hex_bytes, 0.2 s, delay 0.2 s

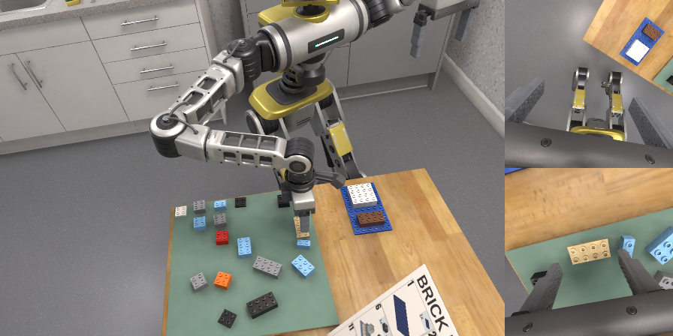R 31 752 541, 0 100 -1, 7 -1 -100, 72. L 354 437 744, 0 100 0, -92 0 -40, 110. Base. Camera 823, -9 72 69, 99 13 0

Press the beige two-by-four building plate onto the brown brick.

80080280880080080057B800800800800800800000800800800
